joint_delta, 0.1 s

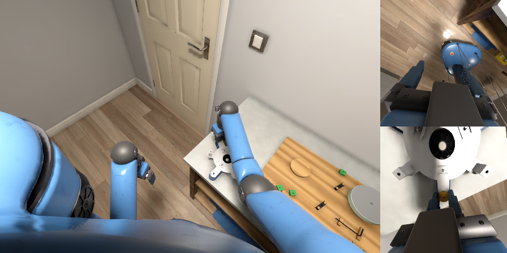R joints -26 32 61 0 -93 162, 570 19 58, 0 0 -100, -69 73 0, 25. L joints 21 -23 137 0 -114 -21, 264 287 110, 0 0 -100, 0 -100 0, 94. Torso joints 783. Base. Camera 97 22 836, 53 17 -83, 31 -95 0

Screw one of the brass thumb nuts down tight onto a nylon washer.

R500500499500501554515 B500500500
